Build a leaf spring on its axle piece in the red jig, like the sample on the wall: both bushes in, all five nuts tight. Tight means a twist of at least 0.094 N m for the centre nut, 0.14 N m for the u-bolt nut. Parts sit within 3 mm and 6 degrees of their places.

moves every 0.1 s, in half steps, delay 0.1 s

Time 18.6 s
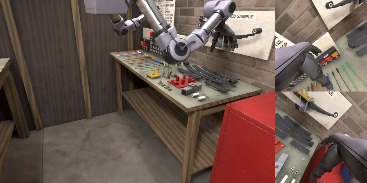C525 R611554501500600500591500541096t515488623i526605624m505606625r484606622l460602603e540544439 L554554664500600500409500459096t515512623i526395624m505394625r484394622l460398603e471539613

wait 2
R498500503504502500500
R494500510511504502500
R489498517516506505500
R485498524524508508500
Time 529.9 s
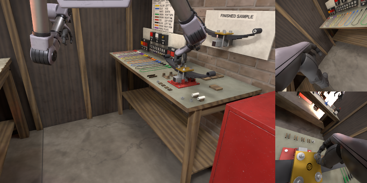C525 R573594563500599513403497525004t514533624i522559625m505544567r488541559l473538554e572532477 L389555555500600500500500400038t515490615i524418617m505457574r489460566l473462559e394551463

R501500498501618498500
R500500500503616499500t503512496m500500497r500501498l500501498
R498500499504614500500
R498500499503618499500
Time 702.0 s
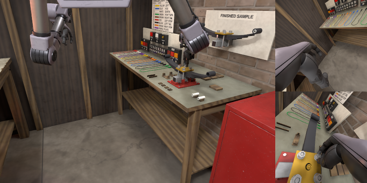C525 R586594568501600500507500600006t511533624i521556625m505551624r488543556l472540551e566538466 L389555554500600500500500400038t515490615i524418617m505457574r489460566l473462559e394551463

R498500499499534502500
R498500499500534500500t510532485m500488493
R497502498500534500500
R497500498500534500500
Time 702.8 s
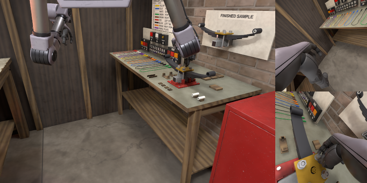C525 R586594568500600500551500586001t510535623i521558626m505544621r488543556l472540551e557543466 L389555554500600500500500400038t515490615i524418617m505457574r489460566l473462559e394551463

R497500501500518500500t514531486i498477489m500501501
R496500502500514500500
R496500502498512499500t514531485i498478490m500501501
R498500503499512502500
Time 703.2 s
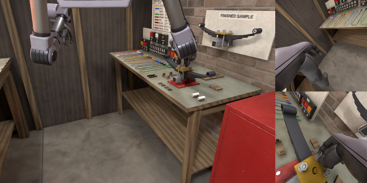C525 R586594568500600500559500581001t510535623i521558626m505544621r488543556l472540551e555544468 L389555554500600500500500400038t515490615i524418617m505457574r489460566l473462559e394551463

R498500503499512502500
R496500502500512500500t515531485i498477489m500502502
R496500502500512500500i498476488
R495500504500512500500
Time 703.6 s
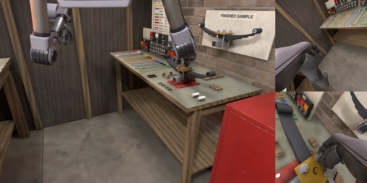C525 R587594567500600500565500576002t511536623i522559626m505545622r488543556l472540551e554545468 L389555554500600500500500400038t515490615i524418617m505457574r489460566l473462559e394551463

R494500506500514500500
R489498510502512501500t511528486i498477489m500492493
R489498510501512503500
R489498510501520503500
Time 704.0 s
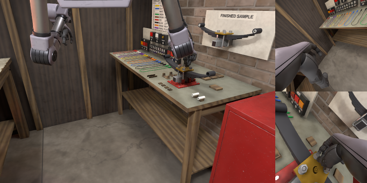C525 R587595567501600499571500570000t515537623i521558625m505543620r488543556l472540551e552545470 L389555554500600500500500400038t515490615i524418617m505457574r489460566l473462559e394551463

R489498510502528501500m500496497
R489498510502532501500
R488498511502532501500
R488498511502532501500
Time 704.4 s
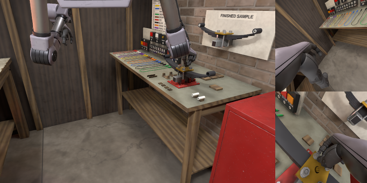C525 R587595566501600499584500554000t514537622i521558625m505544620r488543556l472540551e548546474 L389555554500600500500500400038t515490615i524418617m505457574r489460566l473462559e394551463

R488498511503534502500
R488498511503534502500
R490498512502532501500t505530486i498479492m500493496
R490498512502526501500
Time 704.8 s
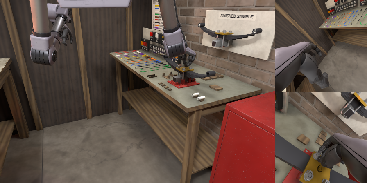C525 R587595566500600499594500534000t513538622i521557625m505544620r488543556l472540551e544546478 L389555554500600500500500400038t515490615i524418617m505457574r489460566l473462559e394551463

R489498514502518501500
R490498512502512501500t507529486i498478491m500490495
R490498512502510501500t507529486
R490498512502512501500
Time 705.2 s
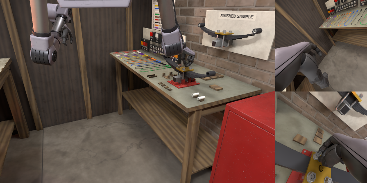C525 R587595566501600499597499524000t512540622i521557626m505545622r488543556l472540551e543546481 L389555554500600500500500400038t515490615i524418617m505457574r489460566l473462559e394551463

R490498512502514504500t507530486i498477491m500488494
R490498512502520504500i498477490
R490500512502526501500
R487498518502530501500t506528485i498479490m500486492
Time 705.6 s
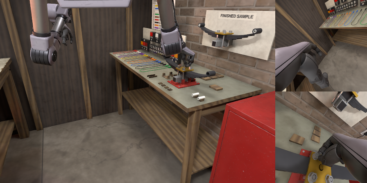C525 R587595565501600499600500509000t515548620i521551625m505546623r488543556l472540551e541545484 L389556554500600500500500400038t515490615i524418617m505457574r489460566l473462559e394551463

R485496516503532502500t504522488i499482492
R485496516503534502500
R485496516502530501500
R487496518502518501500i498480491m500485491
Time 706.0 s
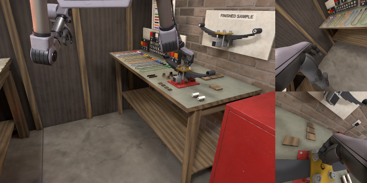C525 R587595565501600499599499487000t515549620i521552626m505546624r488543556l472540551e539543491 L389556554500600500500500400038t515490615i524418617m505457574r489460566l473462559e394551463

hold
hold
R487496518503500502500
R497500505500500500500t505522487
hold
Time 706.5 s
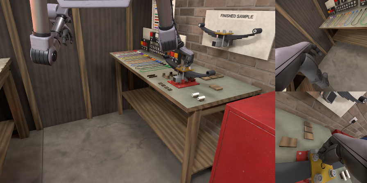C525 R587595565501600498599499483000t514549621i521552626m505546623r488543556l472540551e539542491 L389555554500600500500500400038t515490615i524418617m505457574r489460566l473462559e394551463

hold
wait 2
R499500502500500500500
hold
R498500503
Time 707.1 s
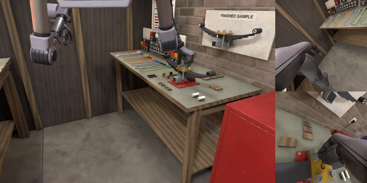C525 R587595565501600498599498483000t515548621i521552626m505545623r488543556l472540551e540542491 L389555554500600500500500400038t515490615i524418617m505457574r489460566l473462559e394551463

Rm500489492
R499500502
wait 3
Rt504523488i498482492
Rt503516492i499489495m500494495r500500502l500500501
Rt501498500i500500498m500507500r500499505l500499504
Rt500482503i501511499m500516502r500500507l501498508
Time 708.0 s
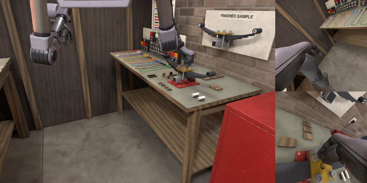C525 R587595565501600498599498483000t515548621i521552626m505546623r488543556l472540551e540543491 L389555554500600500500500400038t515490615i524418617m505457574r489460566l473462559e394551463

Rt500479504i501513500m500513502r500497507
Ri501511500m500515503r500498506l500499505
Rt501480504m500509501
Rt502483503
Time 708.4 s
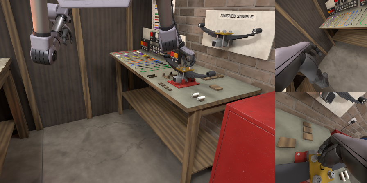C525 R588594564502600498599498483011t513538622i522566626m505563625r489540565l473538559e540542491 L389555554500600500500500400038t515490615i524418617m505457574r489460566l473462559e394551463

Rt503481503
Rt503480504
Rt503479504
Rt503477504
